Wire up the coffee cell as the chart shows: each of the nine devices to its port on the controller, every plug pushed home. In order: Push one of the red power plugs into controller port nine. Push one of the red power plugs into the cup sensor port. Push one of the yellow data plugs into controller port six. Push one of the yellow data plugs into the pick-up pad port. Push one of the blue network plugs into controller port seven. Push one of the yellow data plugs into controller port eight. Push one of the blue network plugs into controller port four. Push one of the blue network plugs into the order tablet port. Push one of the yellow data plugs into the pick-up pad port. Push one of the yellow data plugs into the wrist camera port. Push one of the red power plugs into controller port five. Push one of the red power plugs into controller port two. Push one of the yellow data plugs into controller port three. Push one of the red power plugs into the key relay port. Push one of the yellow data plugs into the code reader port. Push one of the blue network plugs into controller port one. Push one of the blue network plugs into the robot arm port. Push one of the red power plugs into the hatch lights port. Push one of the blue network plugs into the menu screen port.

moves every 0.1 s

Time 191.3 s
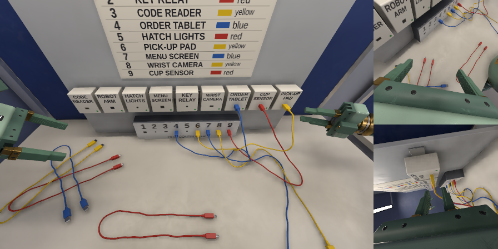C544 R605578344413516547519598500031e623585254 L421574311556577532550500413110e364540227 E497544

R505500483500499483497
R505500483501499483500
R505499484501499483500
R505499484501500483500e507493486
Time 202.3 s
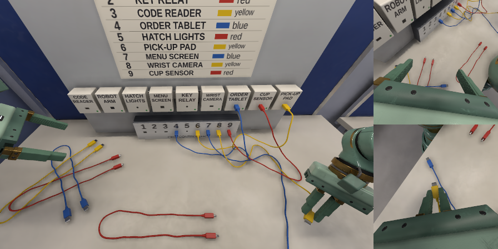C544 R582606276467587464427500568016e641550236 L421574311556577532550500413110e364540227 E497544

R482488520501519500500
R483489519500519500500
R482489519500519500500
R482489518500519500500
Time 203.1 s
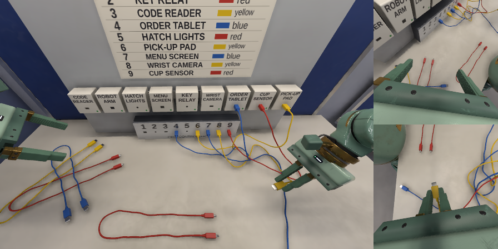C544 R566596292453588488475500597016e640538245 L421574311556577532550501413110e364540227 E497544

R482491515500519501500
R482491515501520501500
R482491515501520500500
R483491515501519500500
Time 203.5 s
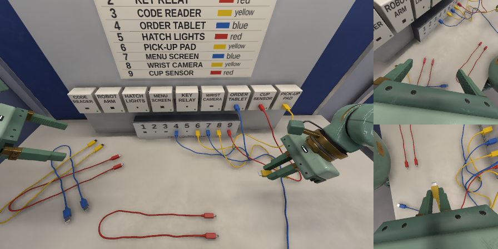C544 R559592298452588503504499600016e638530250 L421574311556577532550500413110e364540227 E497544

R483491515500518500500
R483490515500519501500
R483490515501519501500
R483491515501519500500e486476519
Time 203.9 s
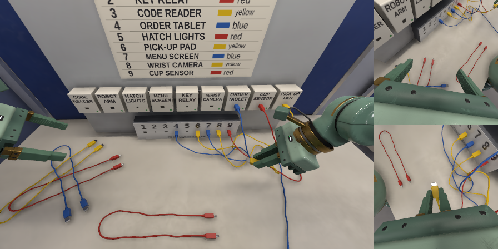C544 R551588305454587516532499595016e634520257 L421574311556577532550500413110e364540227 E497544

R483492515500519500500
R484492515500519500500
R485492516501519500500
R485492518501519500500
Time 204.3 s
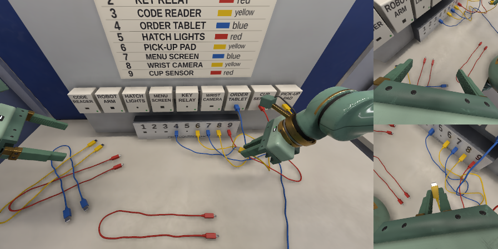C544 R544585312461588528557499582016e625508267 L421574311556577532550500413110e364540227 E497544

R486493519500519500500
R488494520500520500500
R488494520501519500500e476488519
R488494520501519501500e480498520
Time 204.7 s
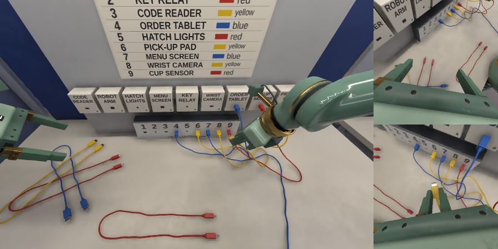C544 R539583320471588538578499563016e613499275 L421574311556577532550500413110e364540227 E497544

R488495520501520501500e482503521
R488495520500519500500e481505521
R487494519500519500500e480505521
R488493519501519500500e479504520
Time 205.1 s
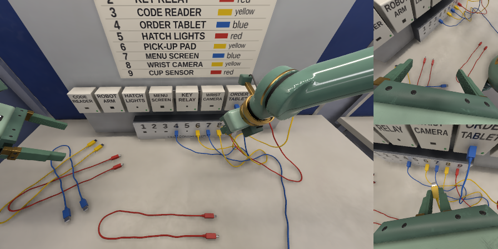C544 R533580329483588545593499538016e605500284 L421573311556577532550500413110e364540227 E497544

R488494518501519500500e478505519
R489496517500518500500e482513520
R491496514500513500500e490519518
R495497509501509500500e497519513
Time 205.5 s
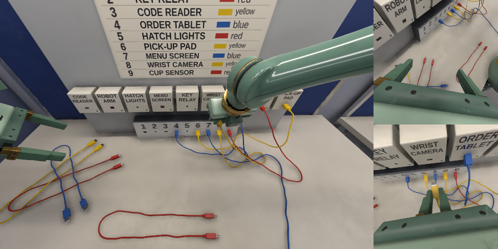C544 R529578336495588548599498514016e598505292 L421574311556577532550500413110e364540226 E497544

R498498504
hold
hold
hold
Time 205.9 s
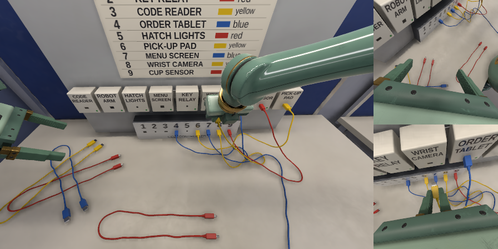C544 R528577337496587549599498510016e597507294 L421573311556577532550500413110e364540227 E497544

R501500499
R502500499 B500501500
R504500500 B500503500
R506499500 B500506500
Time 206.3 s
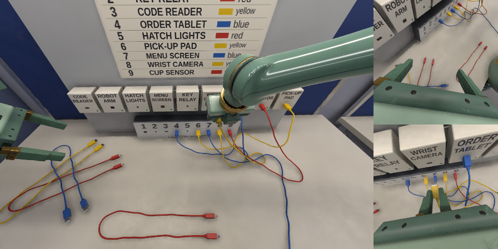C544 R529578337496587549599498510016e598507294 L421573311556577532550500413110e364540227 E497544

R508499500 B500509500
R510499500 B500511500
R512500500 B500512500
R515500500e515506494 B500513500
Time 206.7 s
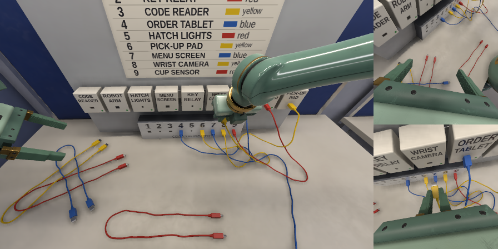C544 R534578338496587549599498510016e602508292 L421573311556577532550500413110e365540227 E497544

R515499500 B500514500
R515499500 B500516500
R515500500500501500500 B500516500
R515500501 B500516500
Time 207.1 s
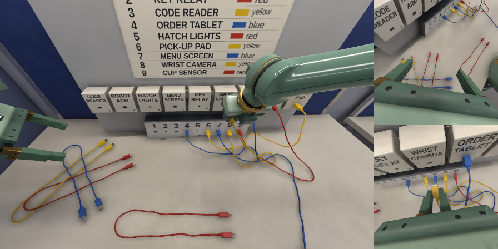C544 R540578338496587549600499510016e609510289 L421574311556577532550500413110e365540227 E497544

R515500501 B500515500
R514499500 B500513500
R512499500e511507494 B500512500
R510499500 B500510500
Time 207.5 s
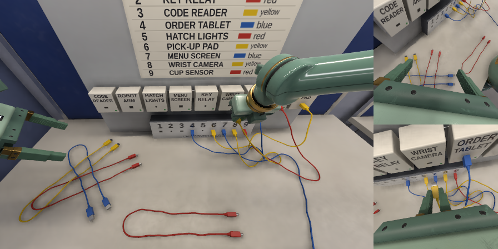C544 R546578338496587549600499509016e613513285 L421574311556577532550500413110e365540227 E497544

R508500500 B500508500
R506500500 B500506500
R504500500 B500504500
hold
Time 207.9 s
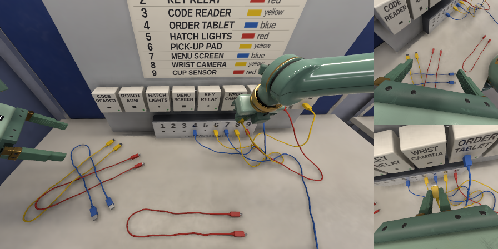C544 R548578339497587549600499509016e615514284 L421574311556577532550500413110e364540227 E497544

hold
hold
hold
hold
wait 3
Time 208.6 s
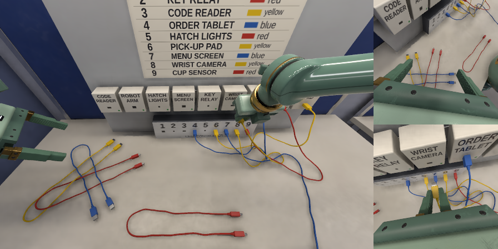C544 R548578339497587549600499509016e615514284 L421574311556577532550500413110e364540227 E497544

R500499502
R499499505500501500500
R498499509500502500500
R497499512500503501500
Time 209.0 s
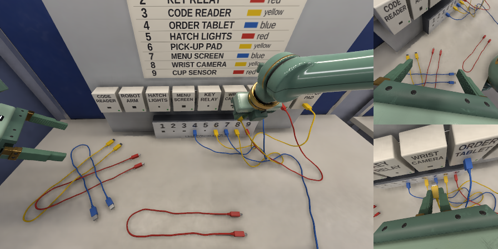C544 R547578342497587549600499507016e614513285 L421574311556577532550500413110e364540227 E497544

R496499515500503501500
R497499516500503500500
R498499514500502500500
R498499512
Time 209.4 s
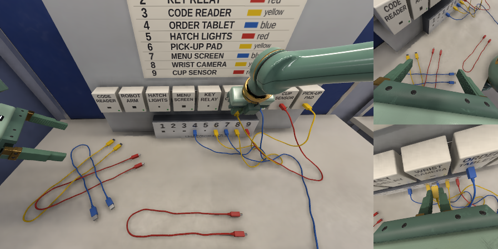C544 R546578348499587549600499504016e610513288 L421574311556577532550500413110e364540227 E497544

R499499509e497504504
R500499506
hold
hold
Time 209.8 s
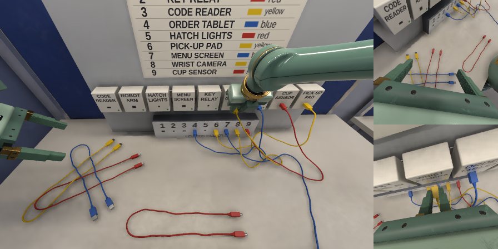C544 R546578350499587549600499504016e609513289 L421573311556577532550500413110e364540227 E497544

hold
hold
hold
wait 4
R501500501498501500500
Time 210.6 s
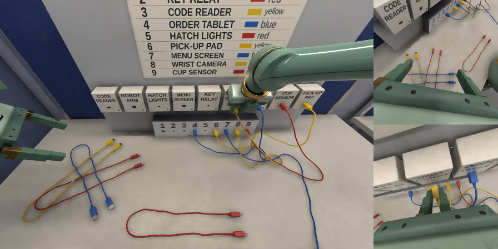C544 R546578350499587549600499504016e609513289 L421573311556577532550500413110e364540227 E497544

R501500502495502500500
R500499503
R500499503
R500499503
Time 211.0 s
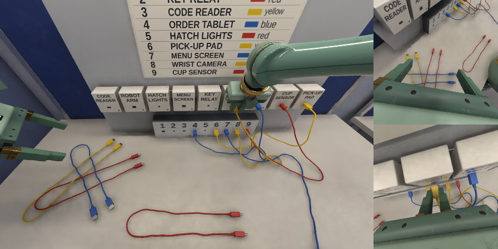C544 R546578351499589545600500502016e607513290 L421573311556577532550500413110e364540227 E497544

R500500503
hold
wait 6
R500499502
R500499504
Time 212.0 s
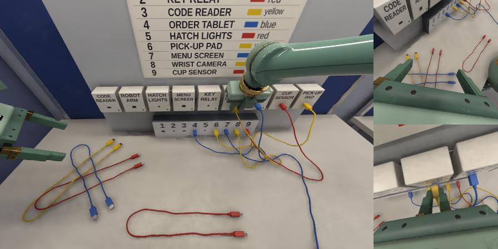C544 R546578352499590545600500502016e607513291 L421573311556577532550500413110e364540227 E497544

R500499505
R500499505
R500499507
R500499508
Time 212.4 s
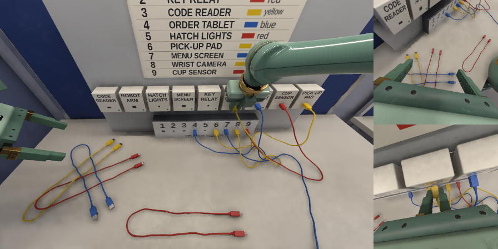C544 R546578354499590544600500502016e606513291 L421573311556577532550501413110e364540227 E497544

hold
R500499504
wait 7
R500499503
R500499501
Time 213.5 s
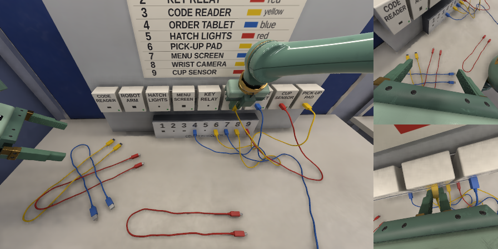C544 R546578354499590544600500502016e606513292 L421573311556577532550501413110e364540227 E497544

R500499500
R500499499
hold
R500499499
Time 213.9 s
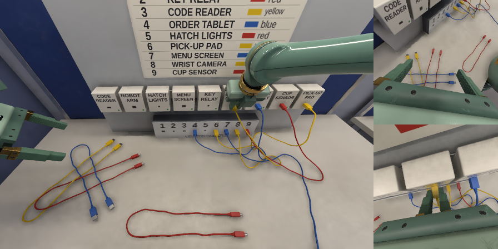C544 R546578354499589545600500502016e606513291 L421573311556577532550500413110e364540227 E497544

hold
hold
R500499499500500500515
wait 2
R500500499
